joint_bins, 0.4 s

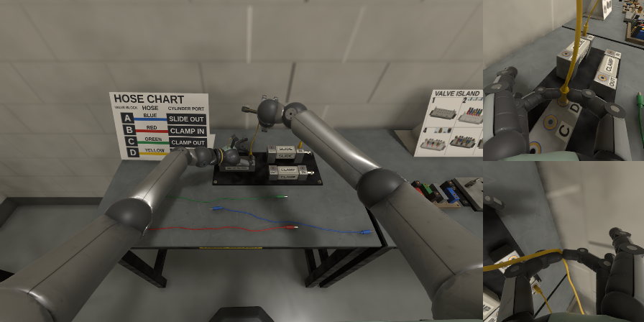R joints 57 18 -52 70 -28 -62 87, 823 -124 206, 76 -10 -65, 63 -17 76, 0, tips 0 -10 130, 23 77 145, 0 5 131, -23 78 145. L joints 46 5 -30 38 -49 2 97, 731 -60 79, 40 -83 -40, -90 -43 -1, 6, tips 0 13 128, 23 -78 145, 0 -10 130, -23 -77 145. Torso joints 848. Base. Camera 135 -2 721, 66 -2 -75, -3 -100 0

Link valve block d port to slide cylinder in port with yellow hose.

128 127 128 126 128 129 128 0 128 128 128 128 128 128 128 128 128 128 128 128 135 124 124 110 129 135 123 0 128 128 128 128 128 128 128 128 128 128 128 128 128 128 128 128
